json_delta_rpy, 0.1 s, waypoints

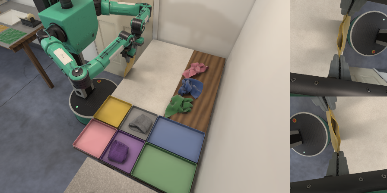R 501 -25 200, -8 12 -99, 100 1 -8, 2. L 501 83 207, -9 -12 -99, -100 0 9, 2. Base. Camera 1021 -842 1013, -26 56 -79, 91 42 0

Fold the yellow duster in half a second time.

{"right": {"position": {"x": 34.4, "y": -0.1, "z": -11.9}, "rotation": {"roll": -0.1, "pitch": 0.7, "yaw": 0.0}, "grip": 0.00}, "left": {"position": {"x": 35.3, "y": 0.2, "z": -11.4}, "rotation": {"roll": -0.1, "pitch": 0.7, "yaw": 0.2}}, "base": {"forward": 0.0, "left": 0.2, "turn_left": 0.0}}
